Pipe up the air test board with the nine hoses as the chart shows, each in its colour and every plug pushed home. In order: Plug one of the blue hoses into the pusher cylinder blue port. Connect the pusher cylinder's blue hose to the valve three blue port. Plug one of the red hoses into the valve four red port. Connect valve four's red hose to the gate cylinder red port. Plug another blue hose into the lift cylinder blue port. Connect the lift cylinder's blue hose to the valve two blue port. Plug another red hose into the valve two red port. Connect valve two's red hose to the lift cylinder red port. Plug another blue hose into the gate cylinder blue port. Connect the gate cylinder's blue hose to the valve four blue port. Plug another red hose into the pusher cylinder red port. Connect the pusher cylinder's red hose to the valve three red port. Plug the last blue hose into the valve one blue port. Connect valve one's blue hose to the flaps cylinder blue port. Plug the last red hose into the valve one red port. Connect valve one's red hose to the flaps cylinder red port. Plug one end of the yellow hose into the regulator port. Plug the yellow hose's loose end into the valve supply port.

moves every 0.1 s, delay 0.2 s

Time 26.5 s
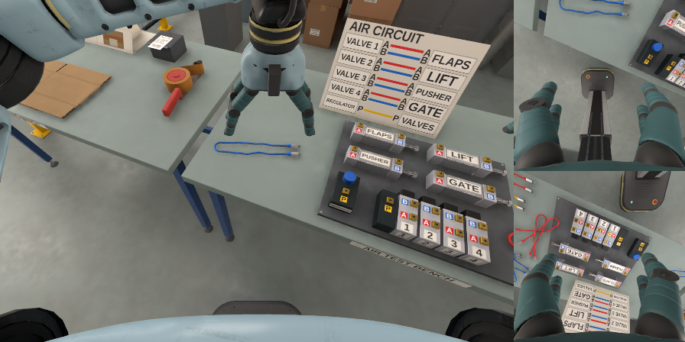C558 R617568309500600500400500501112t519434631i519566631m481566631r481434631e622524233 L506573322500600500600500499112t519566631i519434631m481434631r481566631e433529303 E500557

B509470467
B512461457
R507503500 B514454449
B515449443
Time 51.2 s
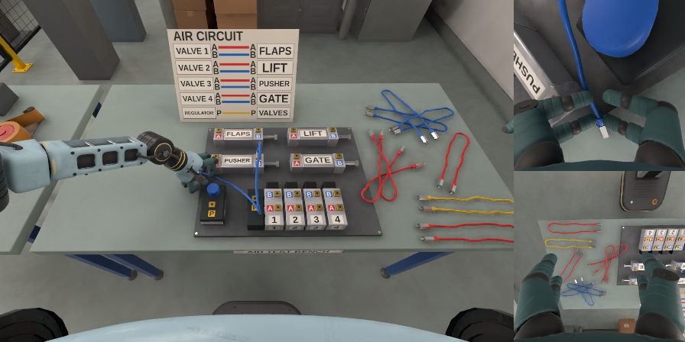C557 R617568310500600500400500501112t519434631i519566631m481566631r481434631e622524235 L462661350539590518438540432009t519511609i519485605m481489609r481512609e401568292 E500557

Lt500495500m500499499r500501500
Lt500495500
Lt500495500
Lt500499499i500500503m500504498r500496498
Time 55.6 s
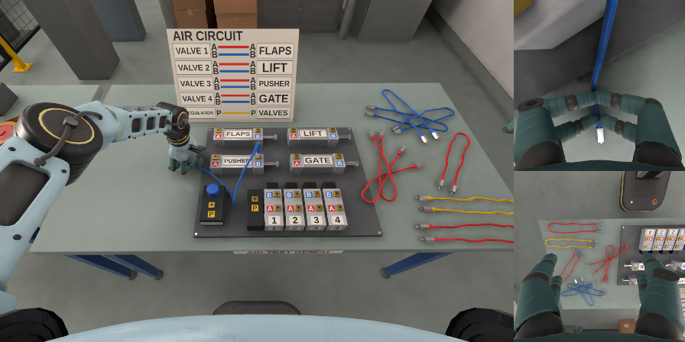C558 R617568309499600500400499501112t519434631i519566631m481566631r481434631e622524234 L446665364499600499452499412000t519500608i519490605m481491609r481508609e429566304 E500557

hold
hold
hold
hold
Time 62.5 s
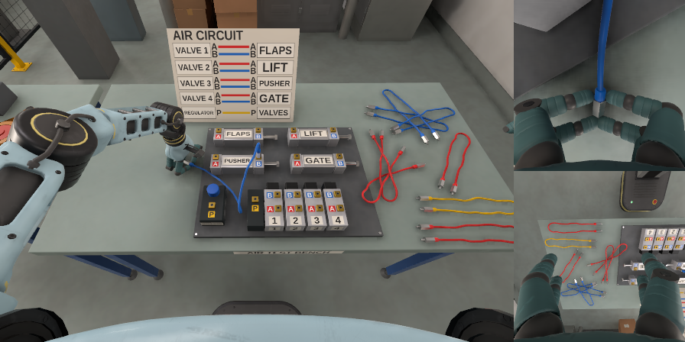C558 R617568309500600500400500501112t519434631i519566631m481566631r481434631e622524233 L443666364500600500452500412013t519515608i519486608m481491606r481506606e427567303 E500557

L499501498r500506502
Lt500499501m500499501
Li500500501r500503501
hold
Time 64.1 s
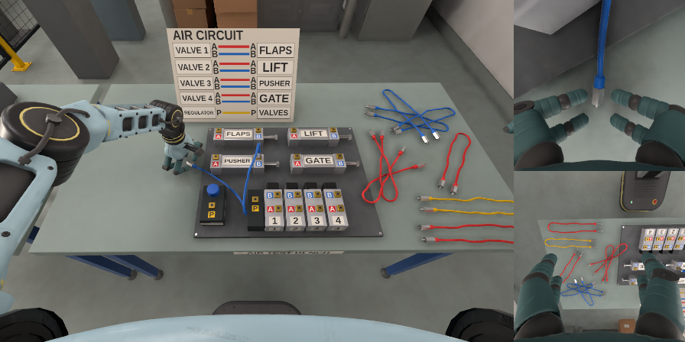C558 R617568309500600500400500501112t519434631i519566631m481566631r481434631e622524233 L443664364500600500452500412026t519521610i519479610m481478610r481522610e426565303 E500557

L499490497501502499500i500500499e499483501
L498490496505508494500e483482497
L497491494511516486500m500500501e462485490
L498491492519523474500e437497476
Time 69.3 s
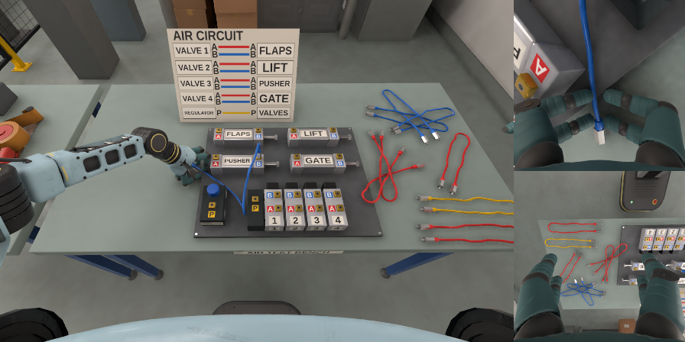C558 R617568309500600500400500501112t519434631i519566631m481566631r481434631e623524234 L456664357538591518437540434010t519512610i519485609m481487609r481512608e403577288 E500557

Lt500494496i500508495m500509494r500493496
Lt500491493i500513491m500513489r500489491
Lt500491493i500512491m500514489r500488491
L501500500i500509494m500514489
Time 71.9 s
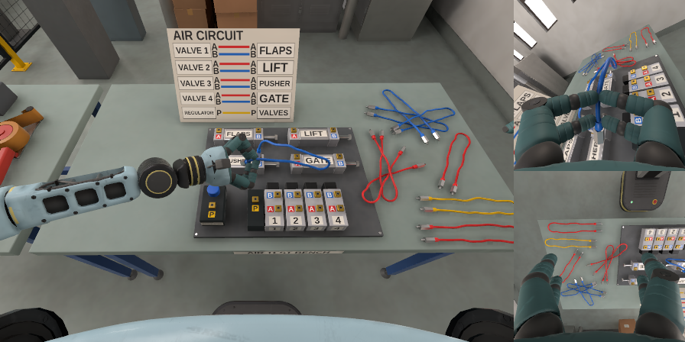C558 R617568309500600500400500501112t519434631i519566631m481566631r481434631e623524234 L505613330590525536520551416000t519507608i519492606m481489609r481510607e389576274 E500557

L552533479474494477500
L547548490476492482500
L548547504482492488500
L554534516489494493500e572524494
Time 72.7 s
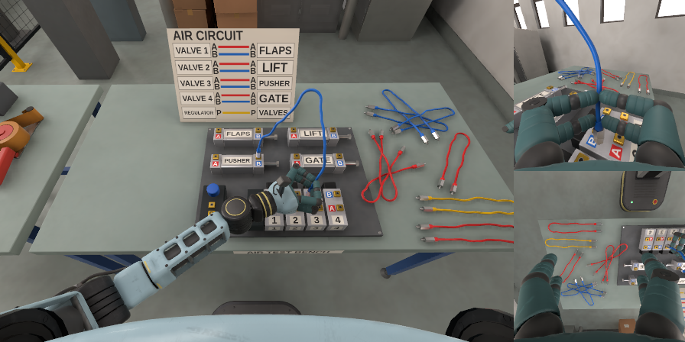C558 R617568310500600500400500501112t519434631i519566631m481566631r481434631e622524234 L542631327592504540540500408000t519507608i519492606m481489609r481510607e431615255 E500557

L505499501
Li500509494m500514490
Lt500495497i500505497m500510493r500492495
Lt500497499i500502499m500507496r500494498
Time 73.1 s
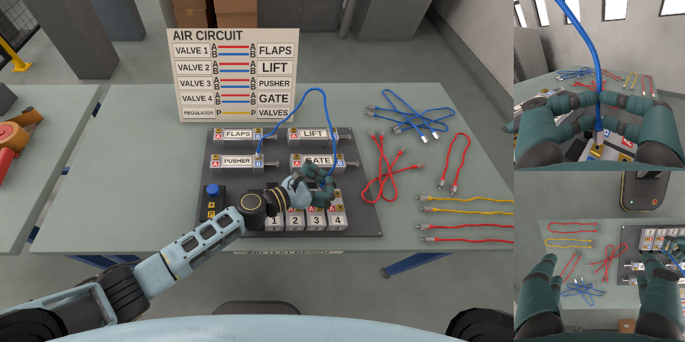C558 R617568309500600500400500501112t519434631i519566631m481566631r481434631e622524234 L548631329591505541541500409000t519507608i519492606m481489609r481510607e439615259 E500557

hold
Lt500497498i500503498m500508495
Li500504498r500493496
hold
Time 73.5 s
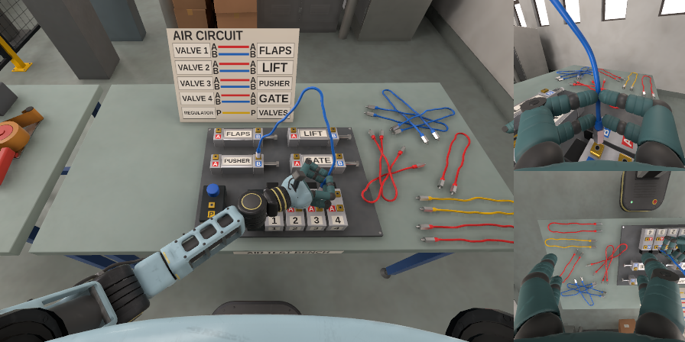C558 R617568309500600500400500501112t519434631i519566631m481566631r481434631e622524234 L548631329591505541541500409000t519507609i519491607m481488609r481511609e439614259 E500557

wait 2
L499502499501500500500
L499504500502500501500
L499506500502500501500
L499506500502500501500
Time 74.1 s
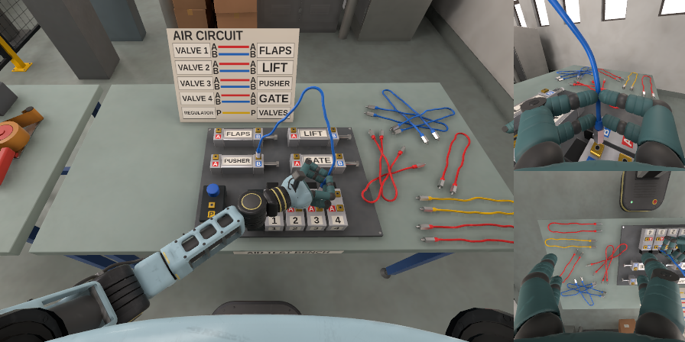C558 R617568309500600500400500501112t519434631i519566631m481566631r481434631e622524234 L548631329591505541541500409000t519507609i519491607m481489609r481511609e439614259 E500557

L499506500
L499505499
L499505499501500500500
L499504499
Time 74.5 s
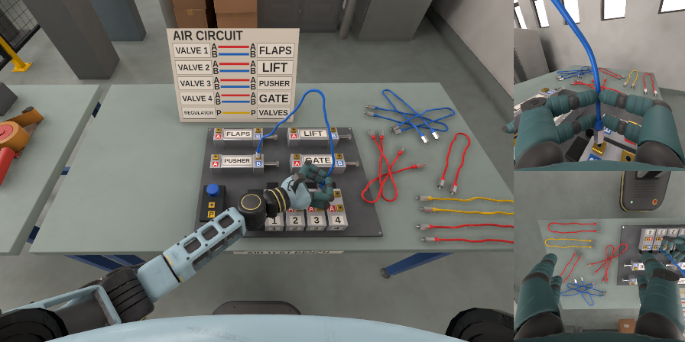C558 R617568309500600500400500501112t519434631i519566631m481566631r481434631e622524234 L548633330591505541541503409000t519507609i519491607m481489609r481511609e441615258 E500557

L499504499t500496497i500505497m500509494r500492495
Lt500495496i500506496m500510493r500491494
Li500508495m500512492r500489493
Lt500494495i500509494m500513491r500488492
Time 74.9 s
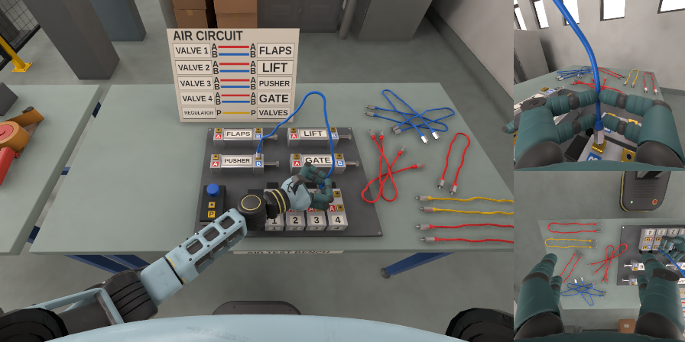C558 R617568309500600500400500501112t519434631i519566631m481566631r481434631e622524234 L548635330591505541540504409000t519507609i519491607m481489609r481511609e443615257 E500557

Lt500493494i500510493m500514489r500487490
Lt500492493i500511492m500515488r500486489
L498501499
L498498499
L499497500
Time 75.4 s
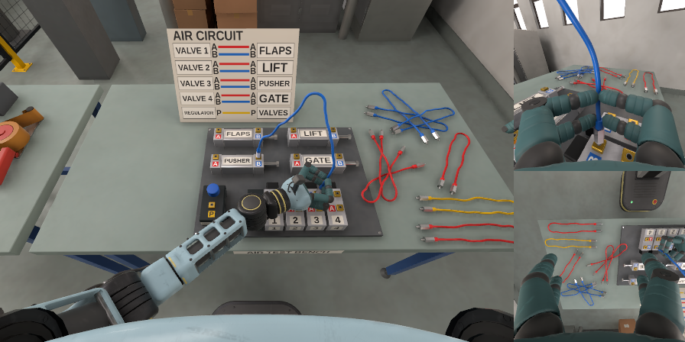C558 R617568310500600500400500501112t519434631i519566631m481566631r481434631e622524234 L548635330591505541540504409000t519507608i519491607m481489609r481511609e443615257 E500557

L500497500500500500500
L500498500
L499500500
L499502499500500500500t500493494i500509494m500513490r500487491
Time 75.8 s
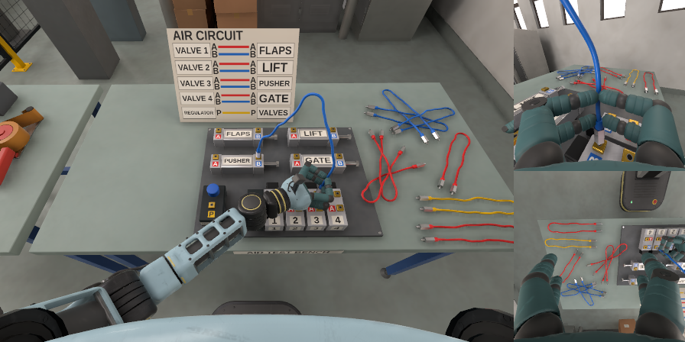C558 R617568309500600500400500501112t519434631i519566631m481566631r481434631e622524234 L548634330591505541541503409000t519507608i519492607m481489609r481511609e442615257 E500557

L499503499t500494495i500508495m500512491r500489492
L499503499i500509494m500513490r500488491
Lt500492494i500510493m500514489r500486490
Lt500492493i500511492m500515488r500486489
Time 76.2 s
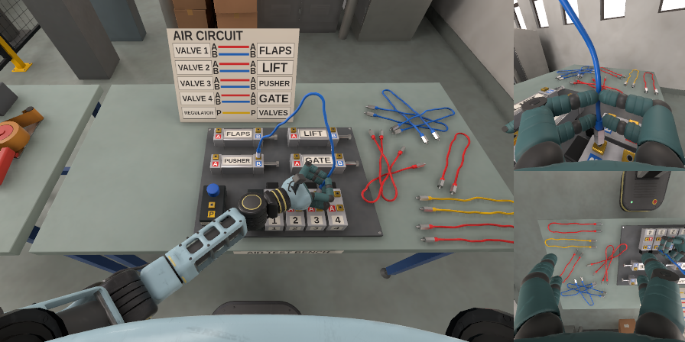C558 R617568309500600500400500501112t519434631i519566631m481566631r481434631e622524234 L548634330591505541541503409000t519507608i519491607m481489609r481511609e442615257 E500557

hold
hold
L498500499
L498497499
L499497500
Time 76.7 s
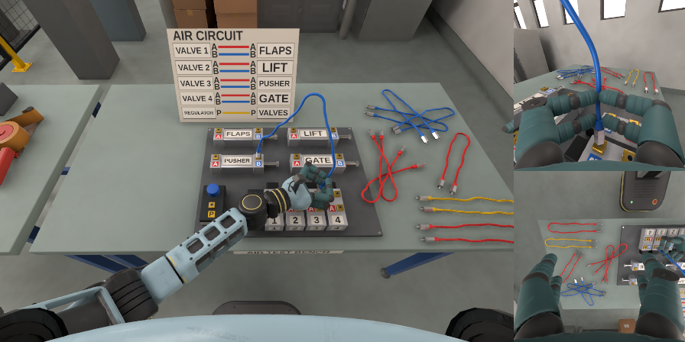C558 R617568310500600500400500501112t519434631i519566631m481566631r481434631e622524234 L549635330591505541541503409000t519507608i519492607m481489609r481511609e443615257 E500557

L500498500
hold
L500501500
L500502500
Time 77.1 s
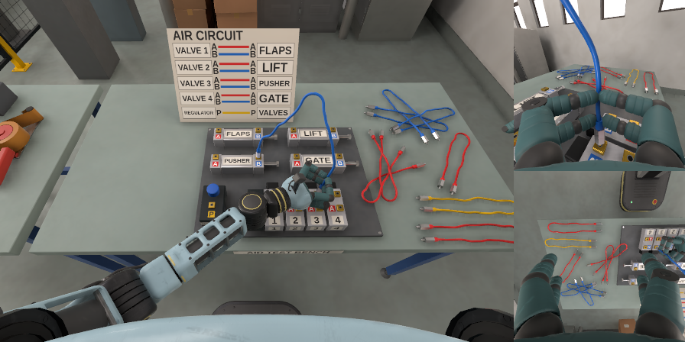C558 R617568309500600500400500501112t519434631i519566631m481566631r481434631e622524234 L548634330591506541541503409000t519507608i519492607m481489609r481511609e442615258 E500557

L499503499
L499503499
hold
hold
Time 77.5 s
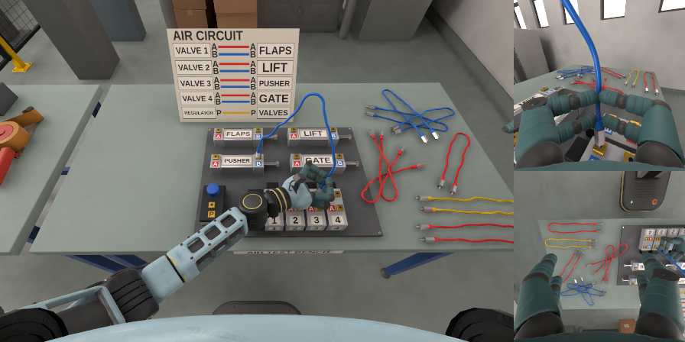C558 R617568309500600500400500501112t519434631i519566631m481566631r481434631e622524234 L549635330591505541541503409000t519507608i519492607m481489609r481511609e443615258 E500557

hold
L498499499
L498496499
L499494499
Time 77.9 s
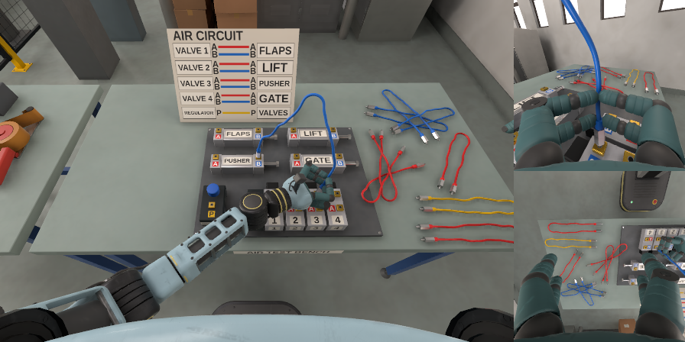C558 R617568310500600500400500501112t519434631i519566631m481566631r481434631e622524234 L549635330591505541541503409000t519507608i519492607m481489609r481511609e443615258 E500557

L499492499
L499491499
L500491499t500493494i500509493m500513490r500487491
L504493500t500496497i500505497m500509494r500491495
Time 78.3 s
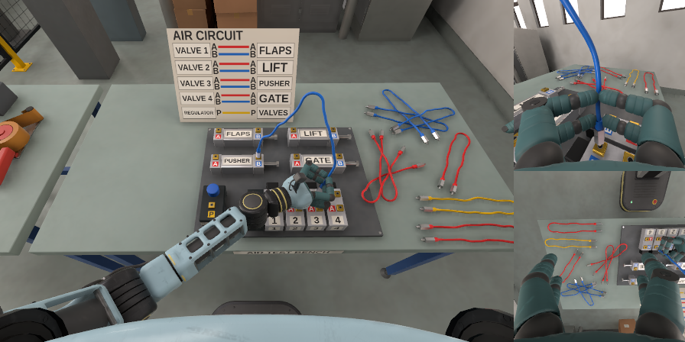C558 R617568309500600500400500501112t519434631i519566631m481566631r481434631e622524234 L549634330591506541541503409000t519507608i519492607m481489609r481511609e442615258 E500557

L507496502t500497498i500504498m500508495r500493496
L506498502
hold
Lt500496497
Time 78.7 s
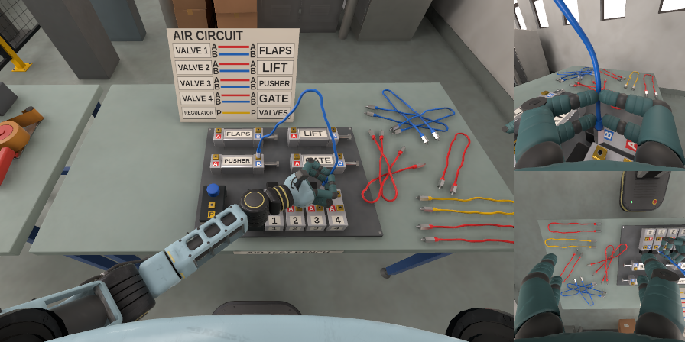C558 R617568309500600500400500501112t519434631i519566631m481566631r481434631e622524234 L550631331591505541541503409000t519507609i519491607m481489610r481511609e442614260 E500557

hold
hold
hold
hold
hold
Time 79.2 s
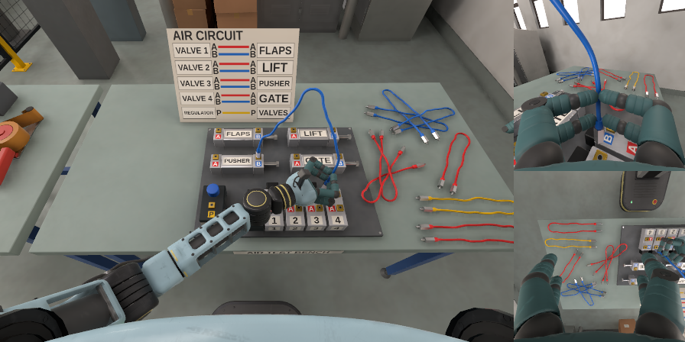C558 R617568309500600500400500501112t519434631i519566631m481566631r481434631e622524234 L551631331591505541541503409000t519507609i519491607m481489610r481511609e443614260 E500557

hold
L497500498
L495502498
L494503497
L494503497
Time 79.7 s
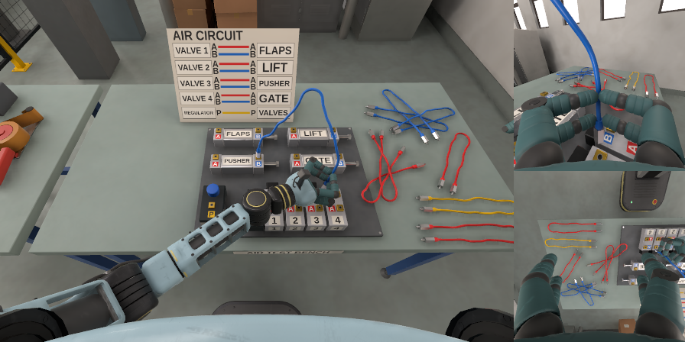C558 R617568309500600500400500501112t519434631i519566631m481566631r481434631e622524234 L551631331591505541541503409000t519507609i519491607m481489610r481511609e442614260 E500557

L494503496
L494503496
L496504497
L497504498
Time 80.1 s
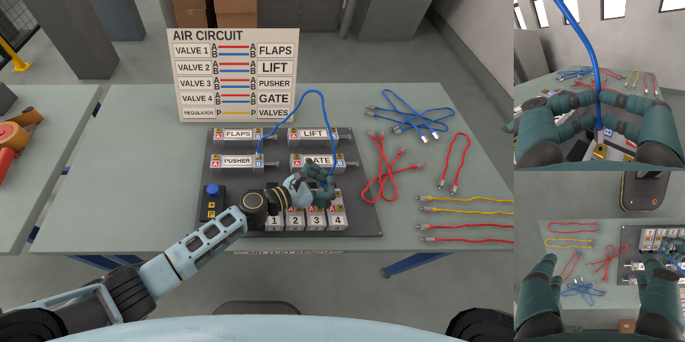C558 R617568309500600500400500501112t519434631i519566631m481566631r481434631e622524234 L549633330591505541541503409000t519507609i519491607m481489610r481511609e442615259 E500557

L499504499
L499504499
hold
Li500505497m500509494r500491495
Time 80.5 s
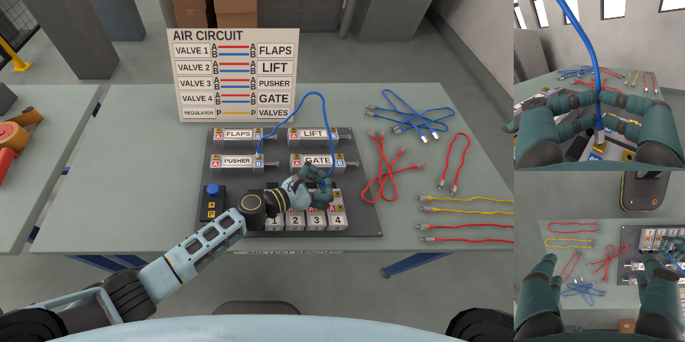C558 R617568309500600500400500501112t519434631i519566631m481566631r481434631e622524234 L548634330591505541541503409000t519507609i519491607m481489610r481511609e442615257 E500557

Lt500495496i500506496m500510493r500490494
Lt500494495i500508495m500512491r500489492
Lt500493494i500509494m500513490r500488491
Lt500492494i500510493m500514489r500486490
L498502499t500489490i500515487m500519483r500482484
Lm500520482r500481483
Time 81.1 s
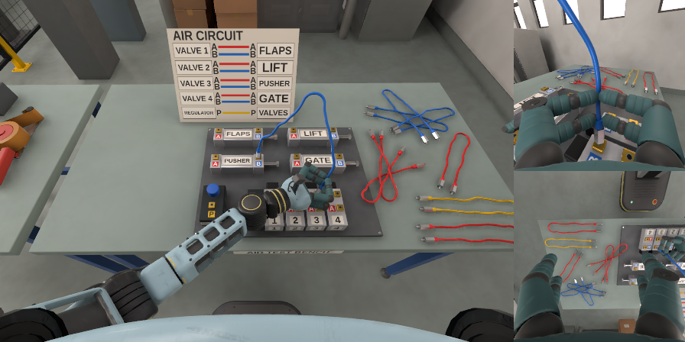C558 R617568310500600500400500501112t519434631i519566631m481566631r481434631e622524234 L548635330591505541541503409000t519507609i519491607m481489610r481511609e443615257 E500557

L497503499500499500500t500489490i500516487r500481483
L496504499
L496505498
L496506498
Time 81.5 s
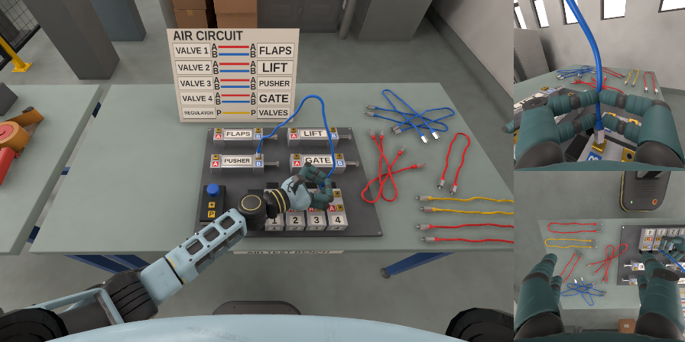C558 R617568310500600500400500501112t519434631i519566631m481566631r481434631e622524234 L548635330591505541541503409000t519506608i519492607m481490610r481510609e443615257 E500557

L496508498
L497510499
L497511499
L497512499
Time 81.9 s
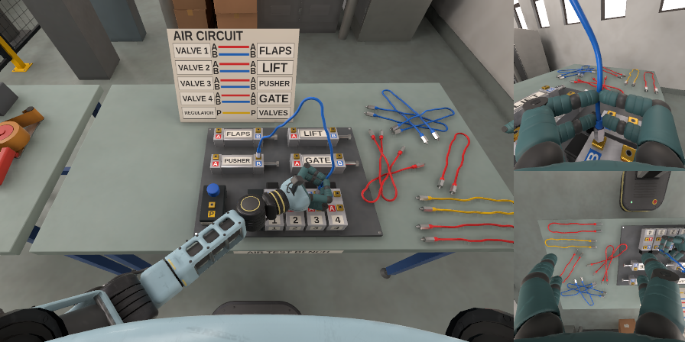C558 R617568310500600500400500501112t519434631i519566631m481566631r481434631e622524235 L547636330591505541541503409000t519506608i519492607m481490610r481510609e443616256 E500557

L498509499
L498509499
hold
hold
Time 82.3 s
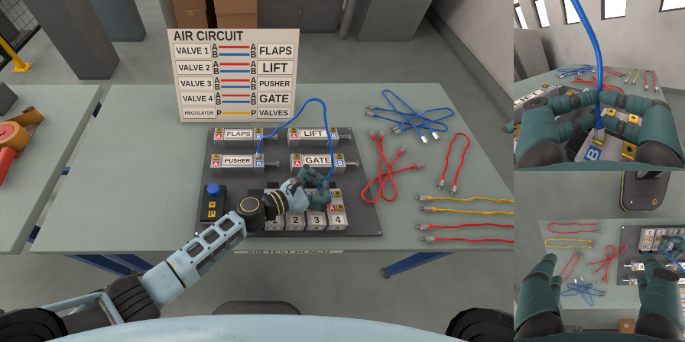C557 R617568310500600500400500501112t519434631i519566631m481566631r481434631e623525235 L547637330591505541541503409000t519506608i519492607m481490610r481510609e444616256 E500557

L499504499i500515487
L499500499t500494494i500509492m500513488r500487489
L499499499t500506499i500497499m500501496r500500497
L497498499t500514501i500488502m500491499r500509500
L486491494t500514502i500486503m500489500r500511501
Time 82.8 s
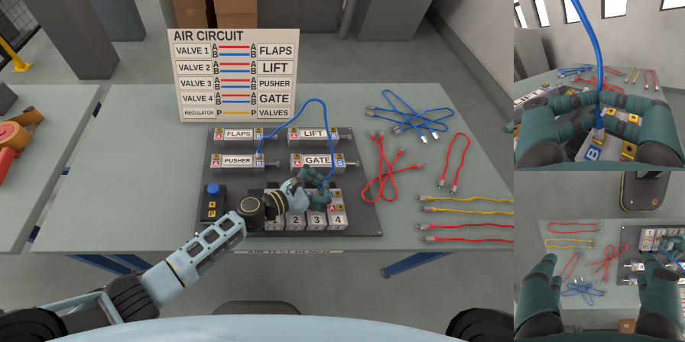C558 R617568310500600500400500501112t519434631i519566631m481566631r481434631e623525235 L547637330591506541541503409000t519506608i519492607m481490610r481510609e444616256 E500557

L472482487t500510501i500487503m500490501r500511501e460498498
L455474477t500503500i500491501m500495500r500505500e439494494
L442471471501501499500i500498500m500499500r500501500e428488489
L437466469503504500500i500501500e426482486
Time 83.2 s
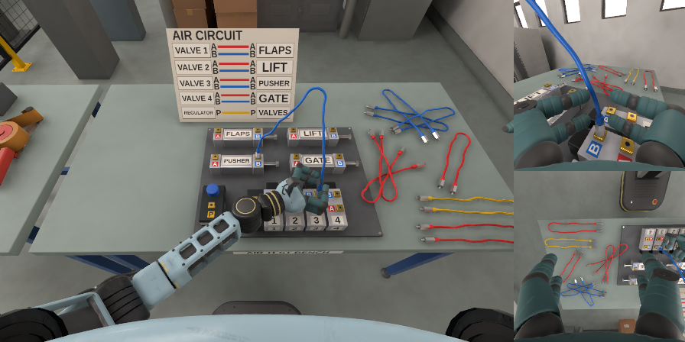C558 R617568309499600500400499501112t519434631i519566631m481566631r481434631e622524234 L543634328591506542542503409024t519521609i519480609m481480609r481520609e436616255 E500557

L439459471507508501500e431475488
L448447477511513503500e438468498
L456436483515518504500i500501500e446462509
L460430488517520508500e451456518
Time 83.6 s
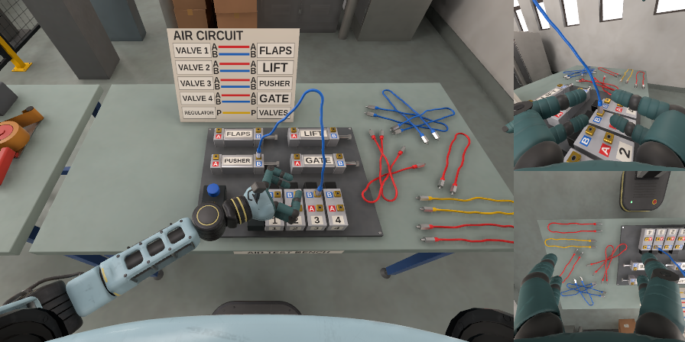C558 R617568309499600500400499501112t519434631i519566631m481566631r481434631e623524234 L523624319592506539539506408027t519521609i519478609m481479609r481521609e411610253 E500557

L458430492519520511500e455450519
L452436493518518517500e456442515
L446443494517516522500e458436507
L439451494514511526500
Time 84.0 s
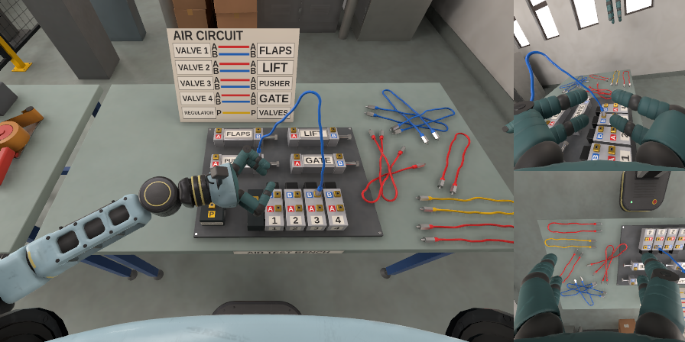C558 R617568309499600500400499501112t519434631i519566631m481566631r481434631e623525234 L508602314597509521518526405026t519521609i519479609m481479609r481521609e392594257 E500557

L435457495511506528500
L431463496507500528500
L429466498503495527500
L427469499498490524500
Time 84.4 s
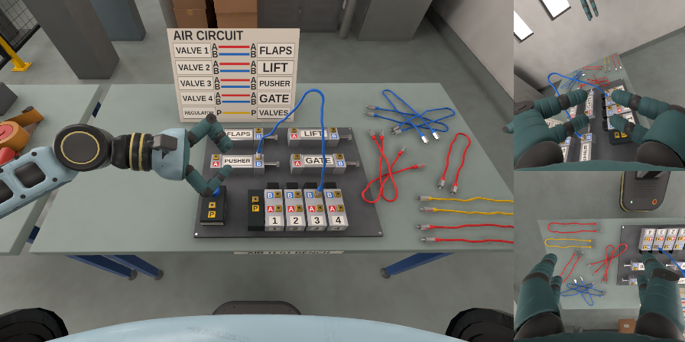C558 R617568309499600500400499501112t519434631i519566631m481566631r481434631e623525234 L488584313593534511495544410026t519521609i519479609m481479609r481521609e378571257 E500557

L426471500495486520500e498424449
L425472501492481515500e507431443
L423473502490478510500
L421473502489476504500
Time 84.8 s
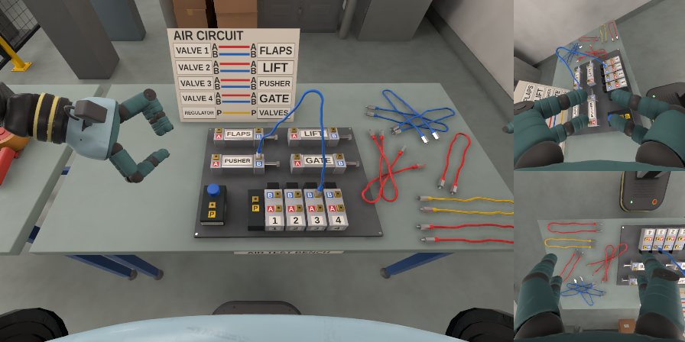C558 R617568309500600500400500501112t519434631i519566631m481566631r481434631e623525234 L463575313578559520491542410026t519521609i519479609m481479609r481521609e372543242 E500557

L420474502488474500500e514479458
L420476503488473496500e509496466
L421479502489474493500e506504475
L426483502490476491500e502510482
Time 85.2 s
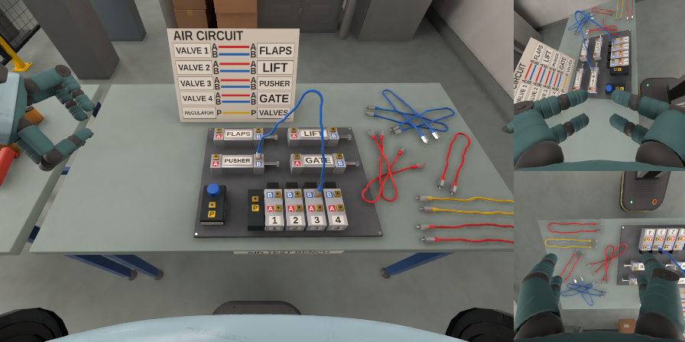C558 R617568310499600500400499501112t519434631i519566631m481566631r481434631e623525234 L436566315566568532514530406026t519521609i519479609m481479609r481521609e377527225 E500557

L435488501492479491500e501509489
L457493500495486494500
L478497499
hold
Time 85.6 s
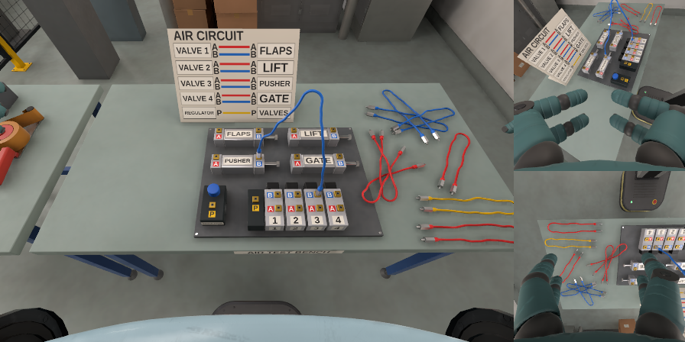C558 R617568310500600500400500501112t519434631i519566631m481566631r481434631e623525234 L411560317562567542542516411026t519521609i519479609m481479609r481521609e378530217 E500557

hold
hold
hold
hold
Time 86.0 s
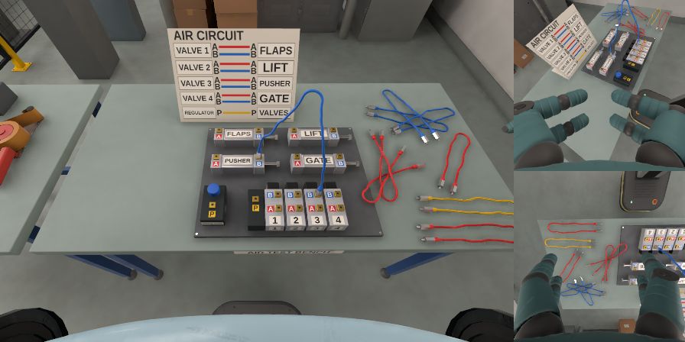C558 R617568310500600500400500501112t519434631i519566631m481566631r481434631e623525234 L406559317561566544548513413026t519521609i519479609m481479609r481521609e378530217 E500557

L500500499500499500500
hold
hold
L500500499
hold
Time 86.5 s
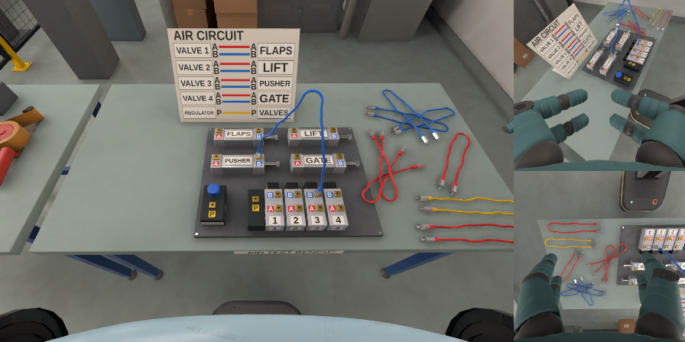C558 R617568310500600500400500501112t519434631i519566631m481566631r481434631e623525234 L406559317560566544549513414026t519521609i519479609m481479609r481521609e379530216 E500557

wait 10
B503499500
B514495500
B527490500
B539486500
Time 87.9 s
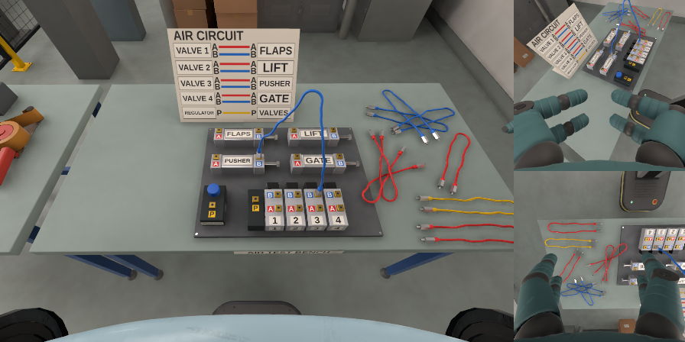C558 R617568310500600500400500501112t519434631i519566631m481566631r481434631e623525235 L406559317560566544549513414026t519521609i519479609m481479609r481521609e379530217 E500557

B546484500
L503501506 B547484500
B543485500
B534488500
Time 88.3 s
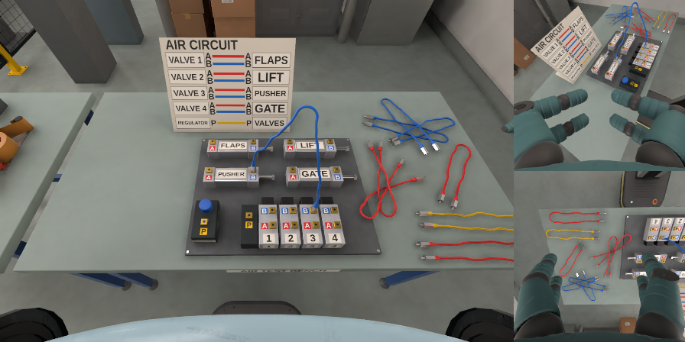C557 R617568310500600500400500501112t519434631i519566631m481566631r481434631e623525236 L406559317560566545549513414026t519521609i519479609m481479609r481521609e379530218 E500557

B522492500
hold
hold
hold
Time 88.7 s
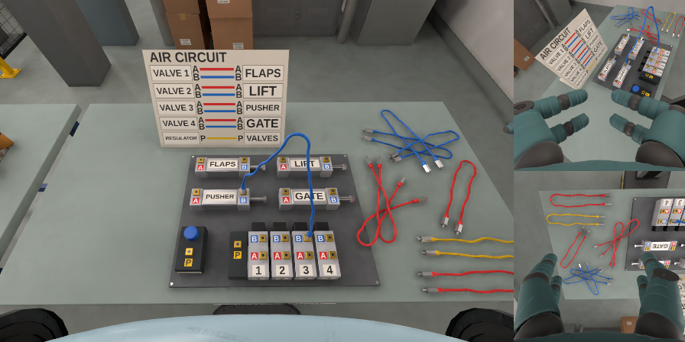C558 R617569309499600499400499501112t519434631i519566631m481566631r481434631e622524231 L405559316560567544549513414026t519521609i519479609m481479609r481521609e378530214 E500557

hold
hold
hold
hold
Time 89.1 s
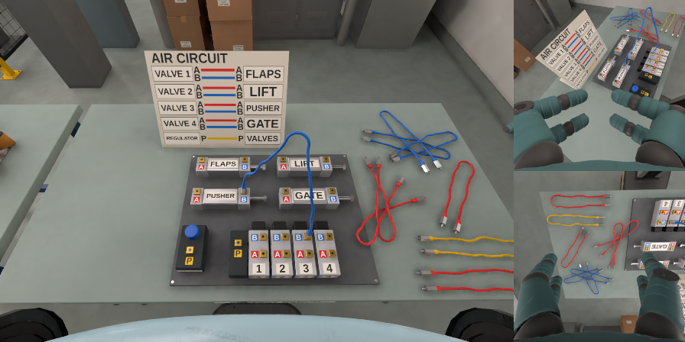C557 R617568310500600500400500501112t519434631i519566631m481566631r481434631e623525235 L406559317560566545549514414026t519521609i519479609m481479609r481521609e379530218 E500557

hold
hold
hold
hold
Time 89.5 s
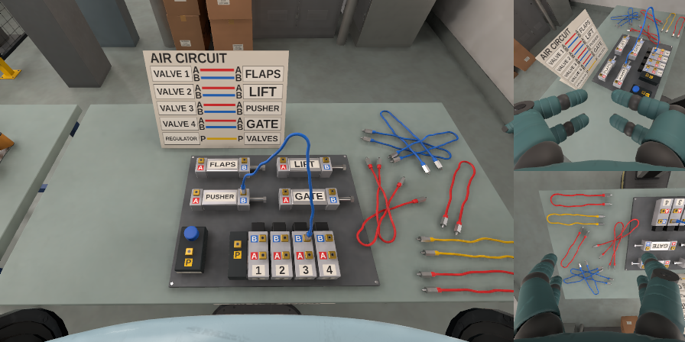C558 R617568309500600500400500501112t519434631i519566631m481566631r481434631e623525234 L406559317560566544549513414026t519521609i519479609m481479609r481521609e378530216 E500557

hold
hold
Re502506501
Re505514503
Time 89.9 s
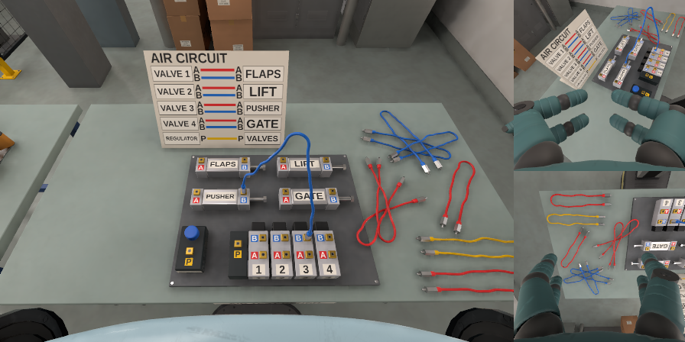C558 R617568310500600500400500501112t519434631i519566631m481566631r481434631e623525234 L406559317560566544549513414026t519521609i519479609m481479609r481521609e379530216 E500557

Rt500502500i500498500m500498500r500502500e507521505
R496505506503499504500t500512500i500488500m500488500r500512500
R491513517506499510500
R485526528509498516500t500511500i500489500m500489500r500511500
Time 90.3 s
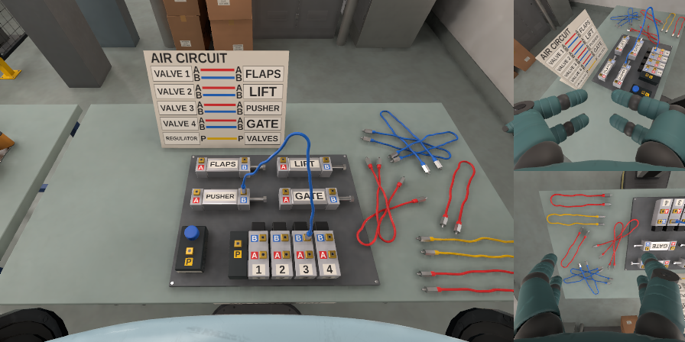C558 R617568310500600500400500501112t519435631i519565631m481565631r481435631e624528235 L406559317560566544549513414026t519521609i519479609m481479609r481521609e379530217 E500557

R481539537510498520500t500511499i500490499m500490499r500510499
R479549542509498519500t500511497i500489499m500489499r500511499e505565528
R478556544507499515500t500511490i500489493m500489493r500511493e498576534
R477560544505499509500t500517482i500487486m500487486r500513486e489575539
